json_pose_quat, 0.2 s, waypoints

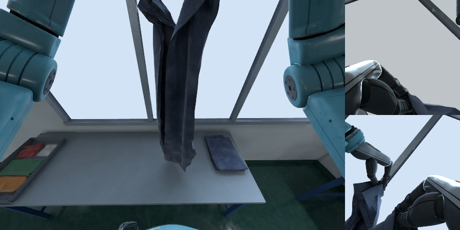R 540 -53 1087, 55 34 -77, 71 29 64, 0, tips 14 40 126, 22 50 126, 6 51 127. L 640 60 1086, 61 -35 -71, -65 29 -70, 0, tips 17 -39 125, 22 -53 126, 6 -47 126. Base. Head 0 40. Camera 96 0 1019, 77 0 -64, 0 -100 0
{"right": {"position": [0.540, -0.053, 1.087], "rotation": [0.147, 0.510, 0.789, 0.309], "gripper": 0.000, "thumb": [0.014, 0.040, 0.126], "index": [0.022, 0.050, 0.126], "middle": [0.006, 0.051, 0.127]}, "left": {"position": [0.640, 0.060, 1.086], "rotation": [0.179, -0.493, 0.784, -0.333], "gripper": 0.000, "thumb": [0.017, -0.039, 0.125], "index": [0.022, -0.053, 0.126], "middle": [0.006, -0.047, 0.126]}, "base": [0.000, 0.000, 0.000], "head": [0.000, 0.699]}

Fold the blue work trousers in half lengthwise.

{"right": {"position": [0.539, -0.053, 1.088], "rotation": [0.148, 0.510, 0.789, 0.310], "thumb": [0.018, 0.077, 0.110], "index": [0.018, 0.028, 0.115], "middle": [0.005, 0.038, 0.119]}, "left": {"position": [0.639, 0.060, 1.087], "rotation": [0.179, -0.493, 0.783, -0.334], "thumb": [0.019, -0.071, 0.110], "index": [0.018, -0.030, 0.115], "middle": [0.005, -0.037, 0.119]}}
